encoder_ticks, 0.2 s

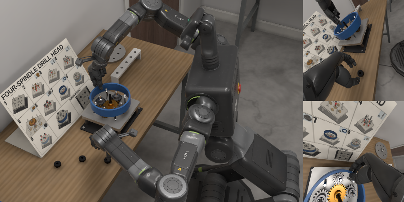R joints 125 9 -104 85 -81 91 -65, 505 12 128, -23 21 -95, 70 -64 -31, 0, tips 14 38 124, 22 52 125, 4 54 125, -10 43 56, -22 42 51. L joints 115 88 -102 123 110 -60 -29, 386 296 62, 0 0 -100, -50 86 0, 39, tips 15 -20 125, 24 -74 126, 6 -74 126, -10 -40 66, -21 -39 59. Torso joints 185. Camera -45 1357 1391, 17 -71 -68, -97 -23 0
3472,2149,861,3017,1131,3083,1308,0,14,38,124,22,52,125,4,54,125,-10,43,56,-22,42,51,3359,3051,890,3451,3295,1367,1721,39,15,-20,125,24,-74,126,6,-74,126,-10,-40,66,-21,-39,59,185

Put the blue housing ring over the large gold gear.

3467,2151,860,3018,1131,3079,1307,0,20,76,102,19,34,115,5,38,116,-11,43,56,-22,42,51,3359,3051,890,3451,3295,1367,1721,39,15,-20,125,24,-74,126,6,-75,126,-10,-40,66,-21,-39,59,185
